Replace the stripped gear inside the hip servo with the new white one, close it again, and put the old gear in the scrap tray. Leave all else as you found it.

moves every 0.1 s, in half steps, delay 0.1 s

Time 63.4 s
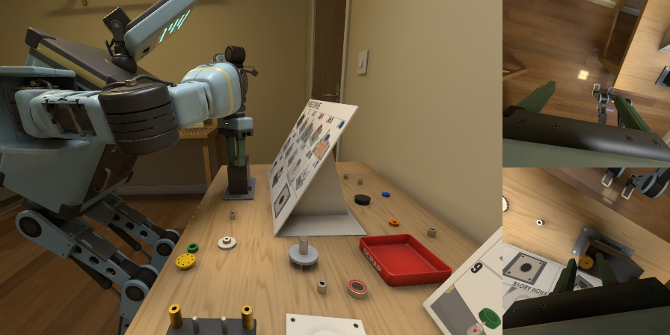C518 R492551411499600500441500581037e462509341 L490517530500600500494500400110e439496579

R500500500500538500500
R500500500500556500500
R500500500500562500500
R500500500500562500500
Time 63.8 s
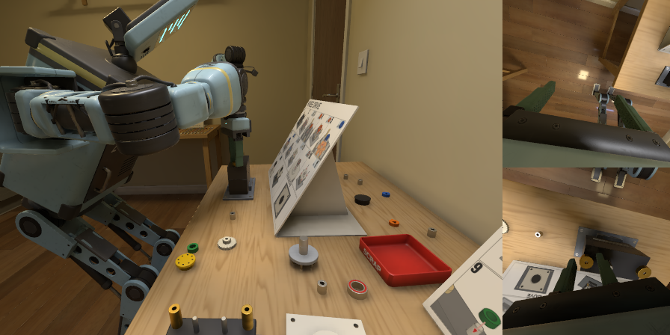C518 R492551411499600500468500595037e462510341 L490517530500600500494500400110e439496579

R500500500500560500500
R500500500500560500500
R500500500500562500500
R500500500500562500500
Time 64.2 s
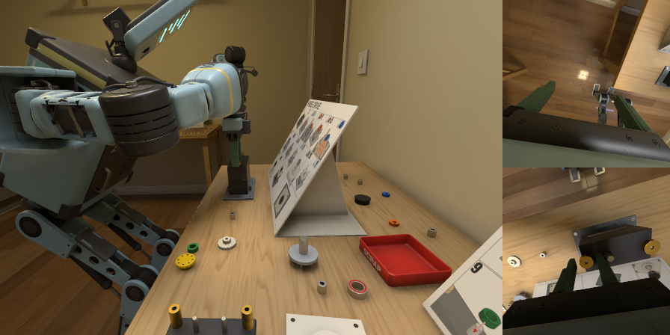C518 R492551411499600500514500599037e462510341 L490517530500600500494500400110e439496579

R500500500500562500500
R500500500500562500500
R500500500500560500500
R500500500500560500500
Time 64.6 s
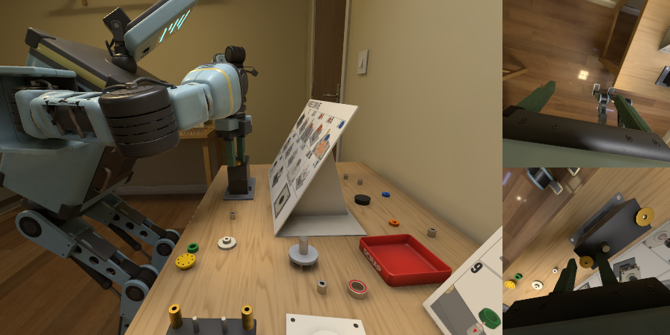C518 R492551411499600500557500582037e462510341 L490517530500600500494500400110e439496579

R500500500500562500500
R500500502500562500500
R500500502500560500500
R500500500500562500500
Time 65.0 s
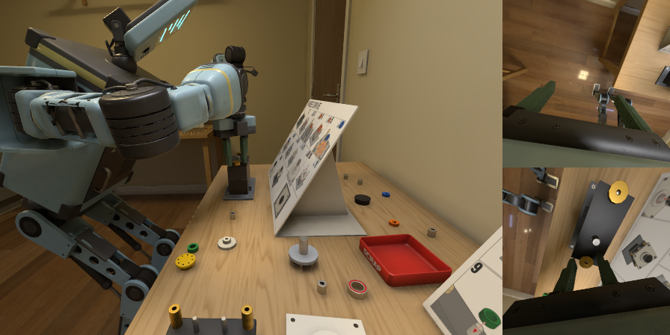C518 R492551411499600500588500548037e462511341 L490517530500600500494500400110e439496579

R500500500500562500500
R500500500500562500500
R500500500500560500500
R500500500500560500500
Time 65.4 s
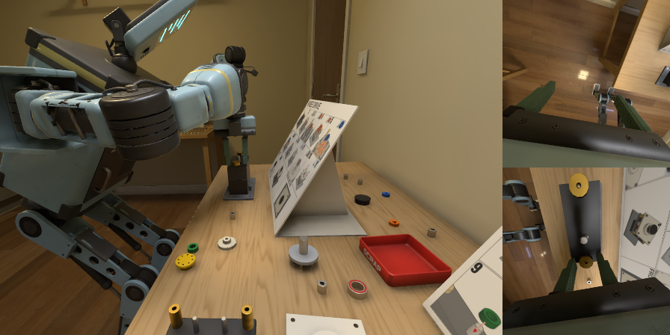C518 R492551411500600501600500498037e462511341 L490517530500600500494500400110e439496579

R500500500500562500500
R500500500500562500500
R500500498500562500500
R500500498500560500500
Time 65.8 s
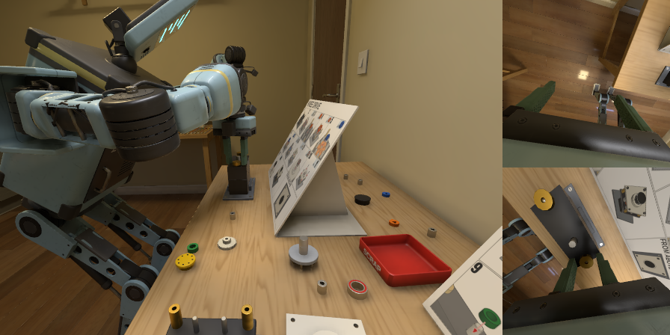C518 R492551411500600501591501458037e462512341 L490517530500600500494500400110e439496579

R500500500500560500500
R500500502500562500500
R500500502500548500500
R500500500500522500500
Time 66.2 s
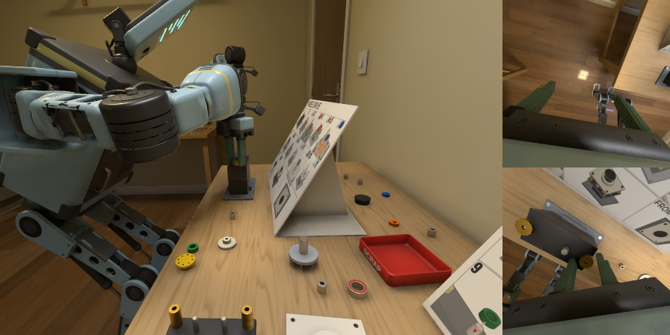C518 R492551411500600501563501423037e462512341 L490517530500600500494500400110e439496579

hold
hold
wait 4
R502500500500500498494
hold
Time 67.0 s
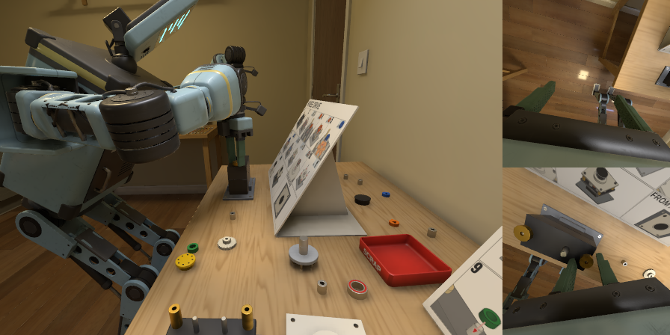C518 R492551411500600501559501420037e462512341 L490517530500600500494500400110e439496579

R500500500500500500494
hold
R500500500500500500494
hold
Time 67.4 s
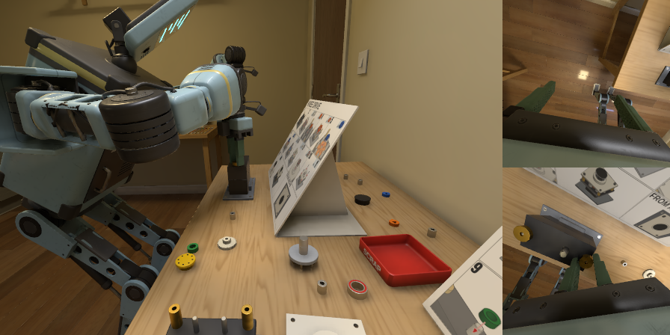C518 R492551411501600501559500420026e462512341 L490517530500600500494500400110e439496579

hold
hold
R500500500500500500494
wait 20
R500500500500484500500
R500500500500452500500
R500500500500428500500
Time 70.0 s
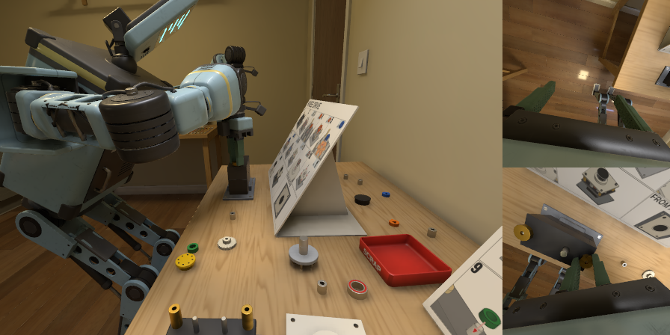C518 R492551411501600501563500422023e462512341 L490517530500600500494500400110e439496579

R500500500500420500500
R500500500500420500500
R500500500500422500500
R500500500500422500500
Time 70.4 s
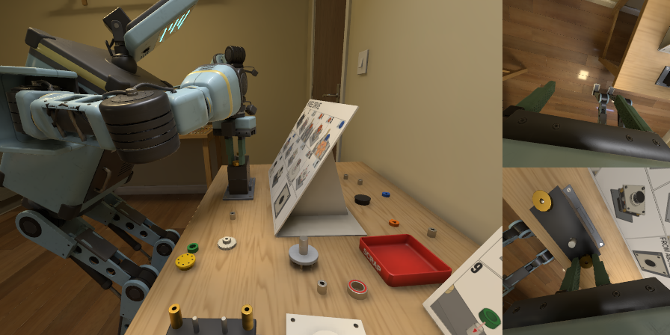C518 R492551411500600501595500469023e462512341 L490517530500600500494500400110e439496579

R500500500500420500500
R500500500500420500500
R500500500500420500500
R500500500500420500500
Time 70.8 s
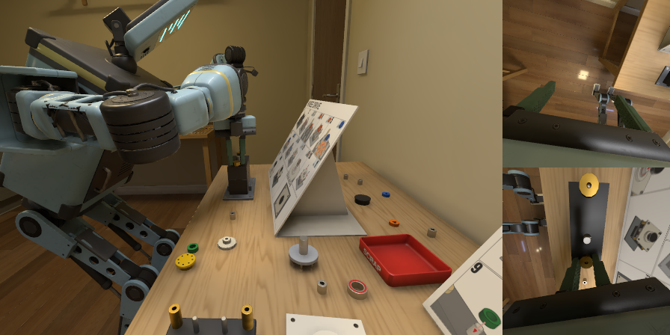C518 R492551411499600501596500527023e462513341 L489517530500600500494500400110e439496579

R500500500500422500500
R500500500500422500500
R500500500500420500500
R500500500500420500500
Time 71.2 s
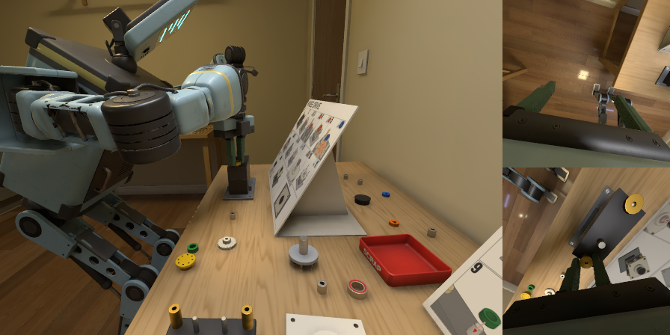C518 R492551411499600501564500577023e462513342 L490517530500600500494500400110e439496579

R500500500500420500500
R500500500500420500500
R500500500500422500500
R500500500500422500500
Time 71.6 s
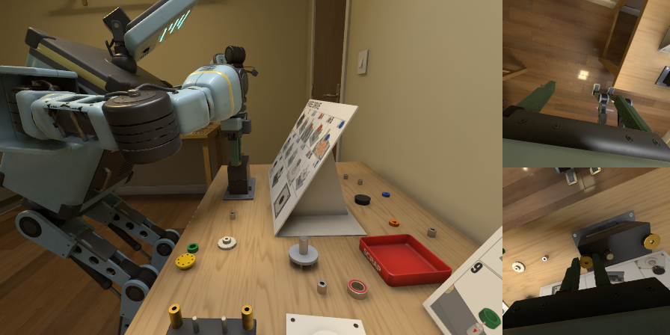C518 R492551411499600500509500600023e463513342 L490517530500600500494500400110e439496579

R500500500500420500500
R500500500502420500500
R500500500502438500500
R500500500500470500500
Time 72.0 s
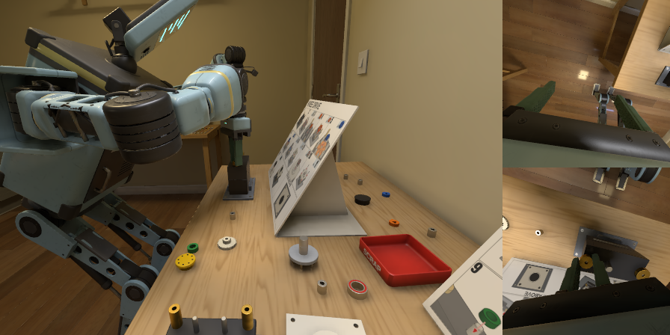C518 R492551411499600499452500588023e463513342 L490517530500600500494500400110e439496579

hold
hold
R500500500500500500500
hold
R500498500e500490498
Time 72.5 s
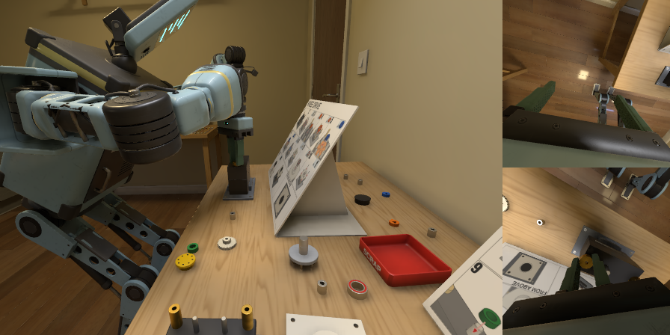C518 R492551411499600500440500580023e463513342 L490517530500600500494500400110e439496579

Re499486496
R500500500e500502500
hold
hold
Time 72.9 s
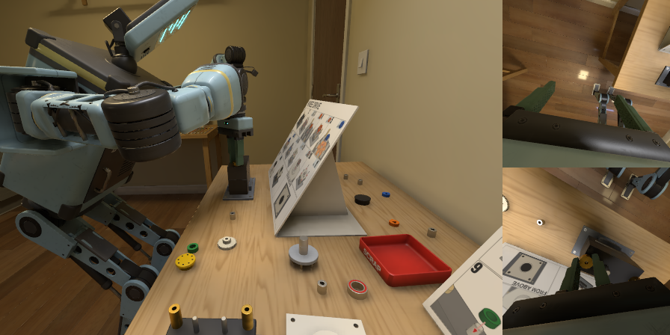C518 R492551411499600500441500580023e463512342 L490517530500600500494500400110e439496579

hold
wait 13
R500500500500500500514
hold
hold
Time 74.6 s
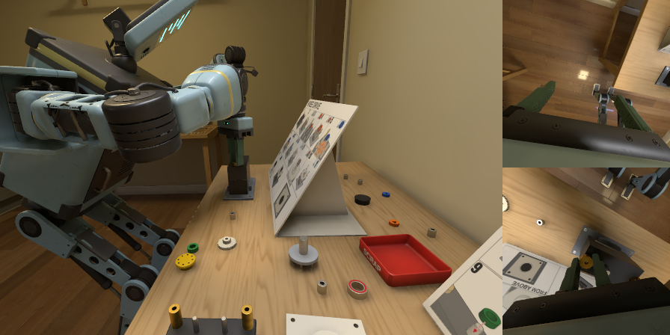C518 R492551411499600500441500580030e463512342 L490517530500600500494500400110e439496579

hold
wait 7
R500500500500510500500
R500500500500534500500
R500500500500554500500
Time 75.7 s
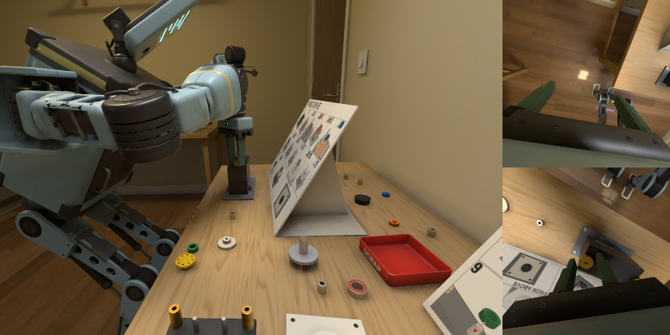C518 R492551411499600500443500582037e463512342 L490517530500600500494500400110e439496579

R500500500500560500500
R500500500500560500500
R500500500500562500500
R500500500500562500500
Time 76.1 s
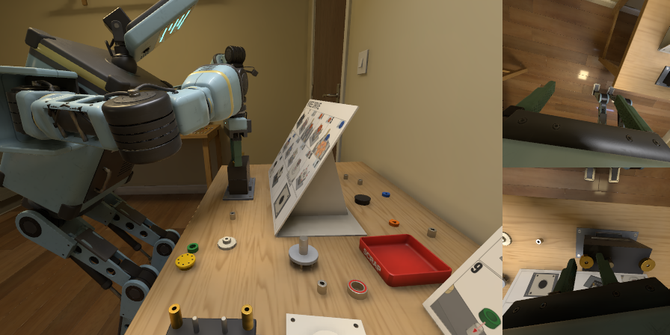C518 R492550411499600500482500598037e463513342 L490517530500600500494500400110e439496579

R500500500500562500500
R500500502500560500500
R500500502500560500500
R500502500500562500500
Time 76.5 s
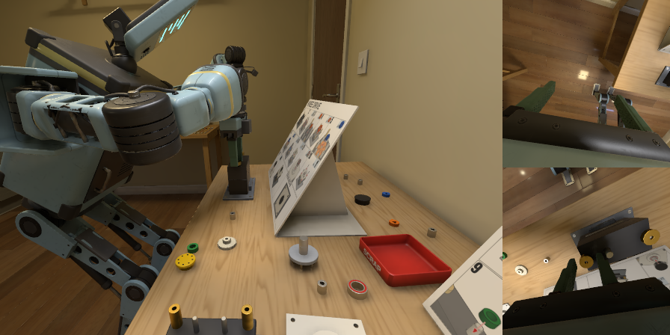C518 R492550411499600500528500596037e463513342 L490517530500600500494500400110e439496579

R500502498500562500500
R500500498500562500500
R500498500500560500500
R498500500500560500500
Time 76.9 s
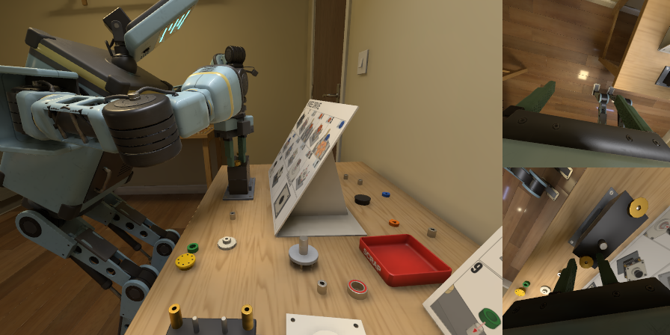C518 R492551411499600501569500573037e462514342 L490517530500600500494500400110e439496579

R498500502500562500500
R500500500500562500500
R502500500500562500500
R502500500500562500500
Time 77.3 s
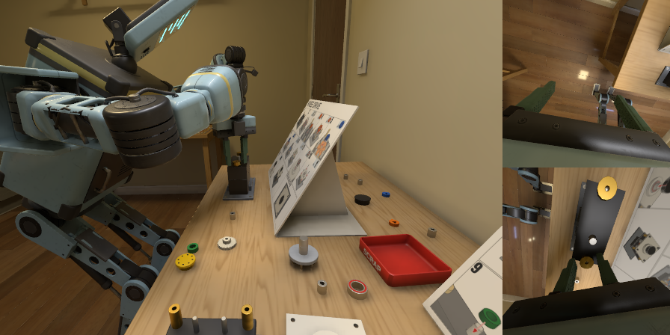C518 R492551411500600501594500535037e462514342 L490517530500600500494500400110e439496579

R500500500500560500500
R500500500500560500500
R500500500500562500500
R500500500500562500500
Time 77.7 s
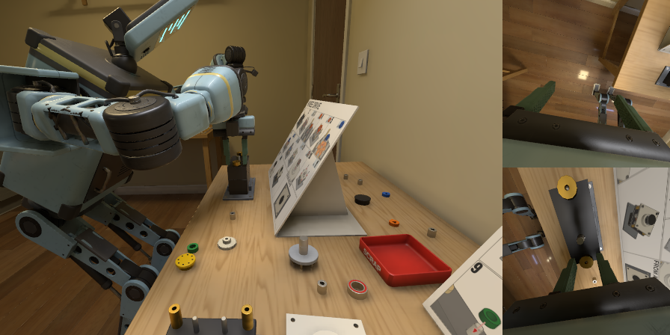C518 R492551411500600501599500489037e462515342 L490517530500600500494500400110e439496579

R500500500500560500500
R500500500500560500500
R500500502500562500500
R500500502500562500500
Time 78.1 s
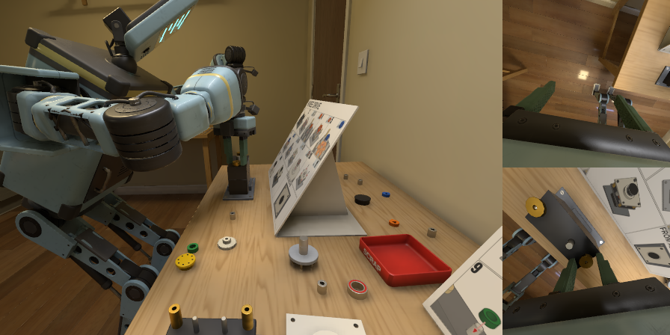C518 R492551411500600501584500446037e462516342 L490517530500600500494500400110e439496579

R500500500500552500500
R500500500500528500500
hold
hold
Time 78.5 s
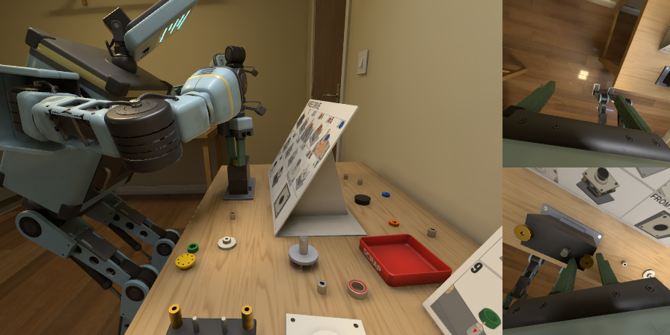C518 R492551411501600501560500420037e462516342 L490517530500600500494500400110e439496579

R500500498
hold
hold
hold
R500500500500500500494
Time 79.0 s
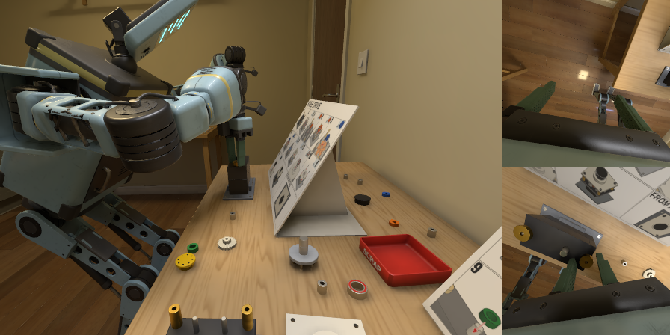C518 R492551411501600501560500420037e462516342 L490517530500600500494500400110e439496579

hold
R500500500500500500494
hold
R500500500500500500494
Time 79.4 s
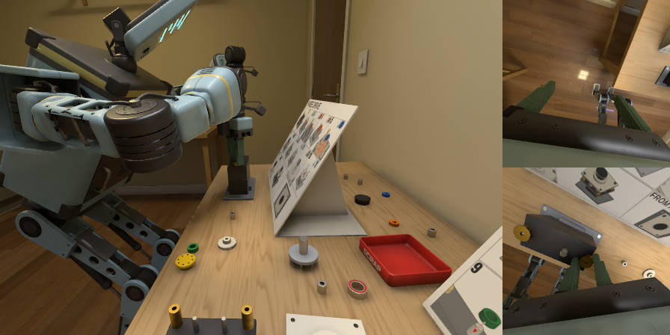C518 R492551411501600501560500420025e462516342 L490517530500600500494500400110e439496579

hold
hold
hold
R500500500500500500494
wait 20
R500500500500488500500
R500500500500458500500
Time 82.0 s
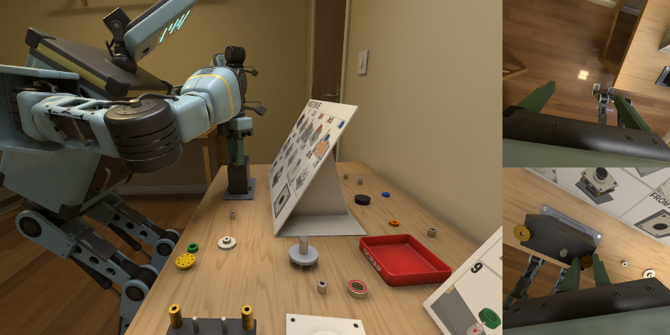C518 R492551411501600501560500420023e462516342 L490517530500600500494500400110e439496579

R500500500500432500500
R500500500500422500500
R500500500500420500500
R500500500500420500500
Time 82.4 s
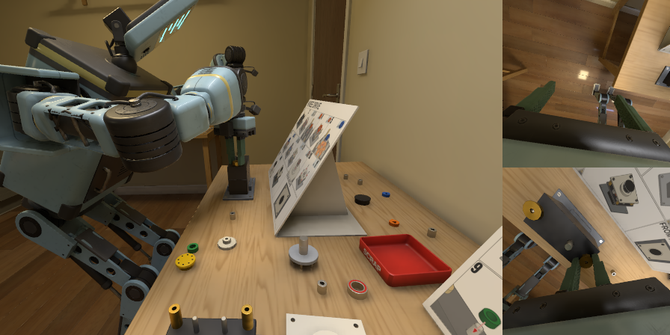C518 R492551411500600501588500452023e462516342 L490517530500600500494500400110e439496579

R500500500500420500500
R500500500500420500500
R500500500500422500500
R500500500500422500500
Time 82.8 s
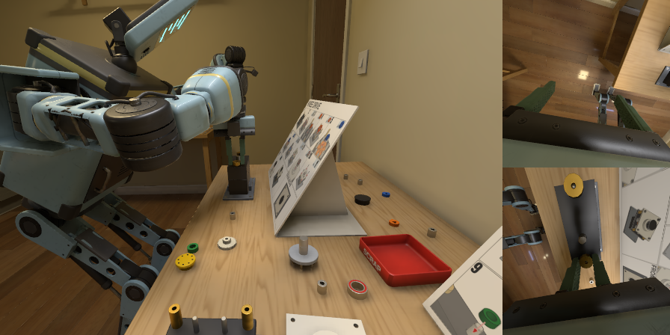C518 R492551411500600501599500510023e462516342 L490517530500600500494500400110e439496579

R500500500500420500500
R500500500500420500500
R500500500500420500500
R500500500500420500500
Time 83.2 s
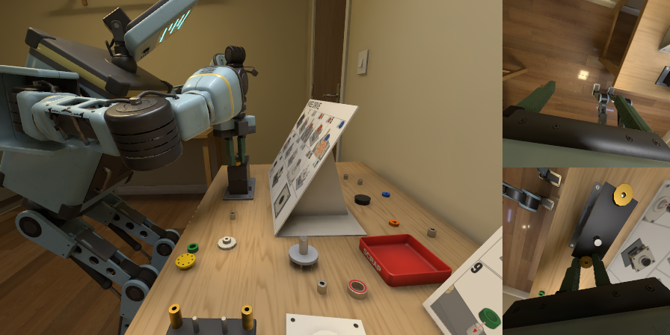C518 R492551411499600500576500564023e463515342 L490517530500600500494500400110e439496579

R500500500500420500500
R500500500500422500500
R500500500500422500500
R500500500500420500500
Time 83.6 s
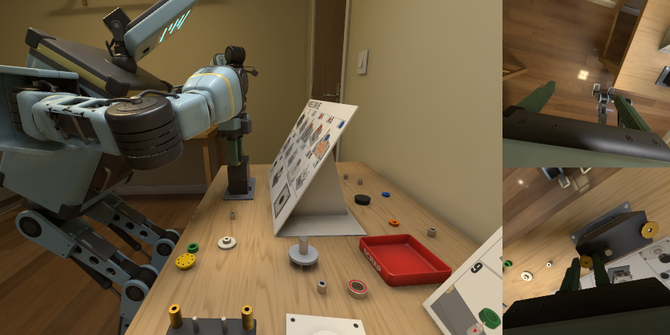C518 R492550411499600500527500596023e463515343 L490517530500600500494500400110e439496579

R500500500500420500500
R500500500500420500500
R500500500500420500500
R500500500500434500500
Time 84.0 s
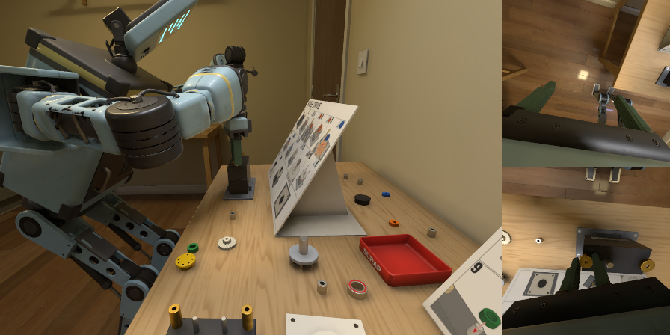C518 R492550411499600499468500595023e463515343 L490517530500600500494500400110e439496579

R500500500500464500500
hold
hold
R500500500500500500500
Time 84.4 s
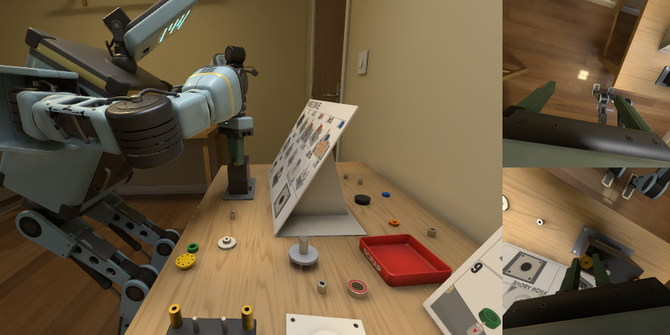C518 R492550411499600499440500580023e463515343 L490517530500600500494500400110e439496579

hold
R500498500e500492498
Re500486498
R500500500e500500500
hold
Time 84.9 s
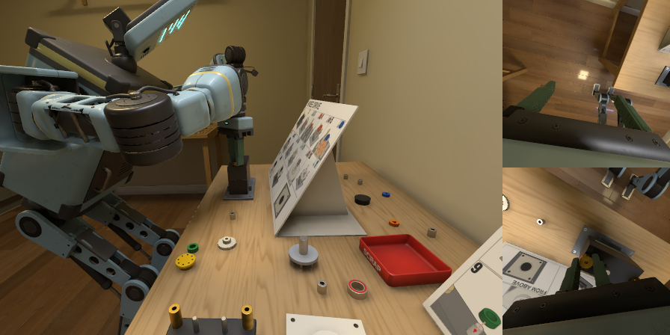C518 R492550411499600499440500580023e463513342 L490517530500600500494500400110e439496579

hold
hold
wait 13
R500500500500500500514
hold
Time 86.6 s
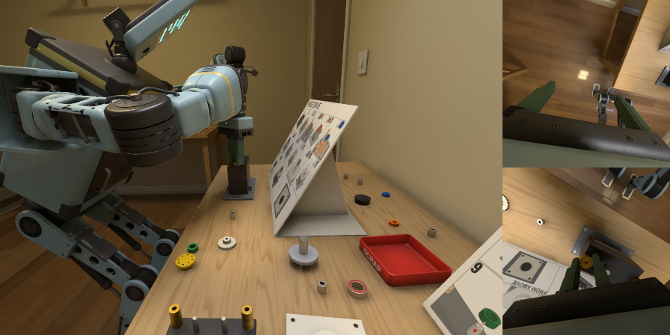C518 R492550411499600499440500580023e463514343 L490517530500600500494500400110e439496579

hold
hold
hold
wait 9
R500500500500508500500
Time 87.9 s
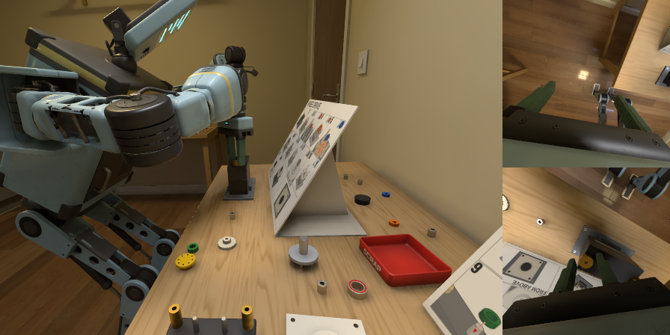C518 R492550411499600499440500580037e463514343 L490517530500600500494500400110e439496579

R500500500500530500500
R500500500500552500500
R500500500500560500500
R500500500500562500500
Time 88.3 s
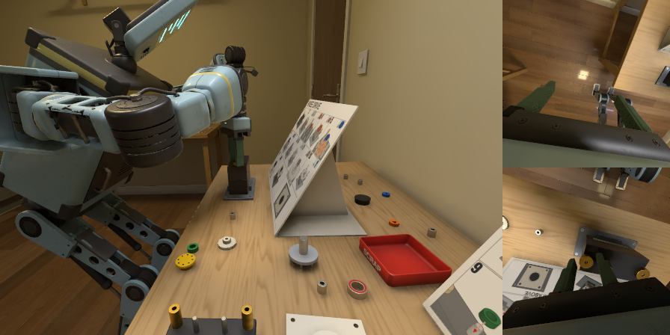C518 R492550411499600499464500593037e463514343 L490517530500600500494500400110e439496579

R500500500500562500500
R500500500500562500500
R498500500500560500500
R498500500500560500500
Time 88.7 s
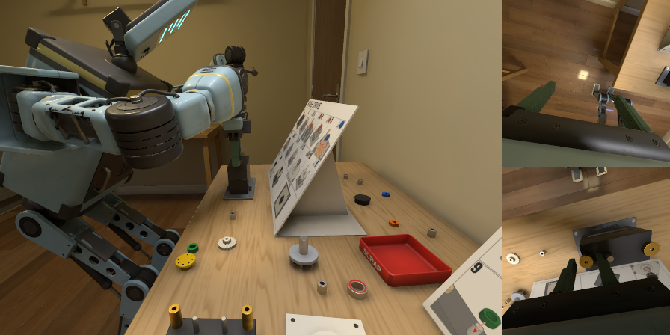C518 R492550411499600500515500599037e463515343 L490517530500600500494500400110e439496579

R500500500500562500500
R500502500500562500500
R500502500500562500500
R500500500500562500500
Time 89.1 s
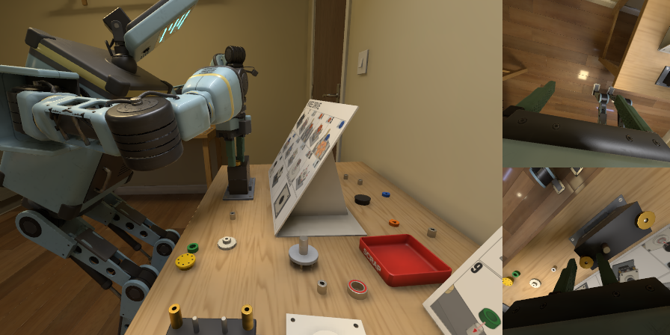C518 R492551411499600500553500585037e463516343 L490517530500600500494500400110e439496579

R500498500500560500500
R500500500500560500500
R502500500500562500500
R502500500500562500500
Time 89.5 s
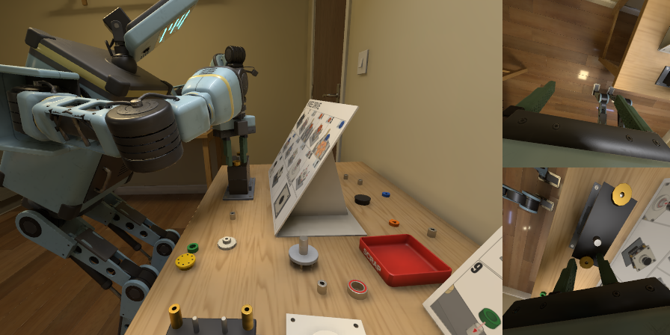C518 R492551411499600501585500552037e463516343 L490517530500600500494500400110e439496579

R500500500500562500500
R498500500500560500500
R500500500500560500500
R500500500500562500500
